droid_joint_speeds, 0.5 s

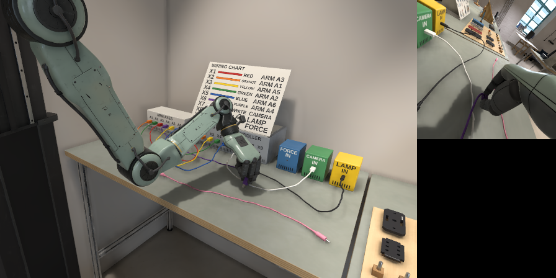R joints -60 20 96 -41 -112 82, 446 383 46, 5 5 -100, 79 -61 0, 0, tips 19 44 148, 22 71 149, 8 54 76, -13 52 67. Torso joints 662. Base. Camera 514 -430 493, -24 90 -36, 96 27 4

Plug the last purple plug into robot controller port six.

[-0.01, -0.13, 0.19, 0.04, 0.22, -0.64, 1.00, 0.003, -0.001, 0.000, 0.000, 0.000, 0.000, 0.000, 0.000, 0.000, 0.000, 0.000, 0.000, 0.000, 0.000, 0.000, 0.000]
